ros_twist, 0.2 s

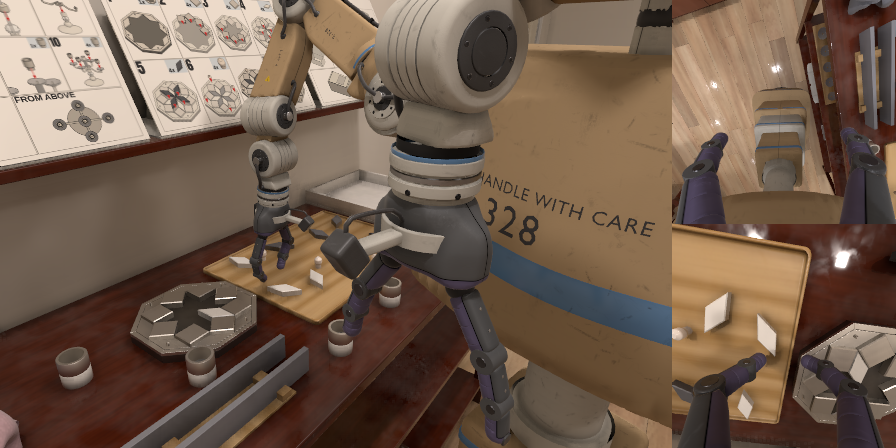R 106 -539 835, 2 -7 -100, 94 34 0, 40, tips 0 -29 146, 0 28 147. L 283 -32 1032, 0 0 -100, 0 -100 0, 126, tips 0 75 146, 0 -74 147. Base. Camera 513 140 1276, -59 -70 -40, -77 64 1

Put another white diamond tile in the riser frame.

right_twist: {linear: {x: -0.214, y: 0.009, z: -0.024}, angular: {x: -0.05, y: -0.03, z: -0.41}}
right_gripper: {position: 0.040}
right_thumb: {thumb_x: 0.000, thumb_y: 0.000, thumb_z: 0.000}
right_index: {index_x: 0.000, index_y: 0.000, index_z: 0.000}
left_twist: {linear: {x: 0.000, y: 0.000, z: 0.000}, angular: {x: 0.00, y: 0.00, z: 0.00}}
left_gripper: {position: 0.126}
left_thumb: {thumb_x: 0.000, thumb_y: 0.000, thumb_z: 0.000}
left_index: {index_x: 0.000, index_y: 0.000, index_z: 0.000}
cmd_vel: {linear: {x: 0.000, y: 0.000}, angular: {z: 0.00}}
